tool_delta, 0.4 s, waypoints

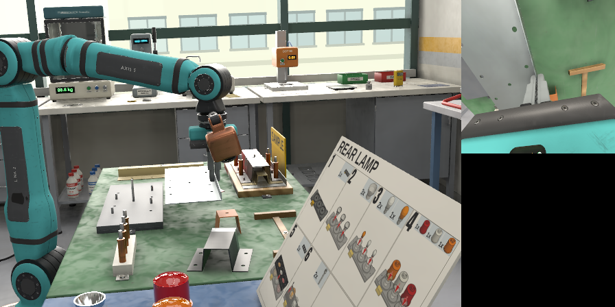R -52 341 1324, 0 100 -1, 99 1 11, 2. Camera 442, -1 21 98, 100 4 0

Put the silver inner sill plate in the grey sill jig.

R607369495502500500498
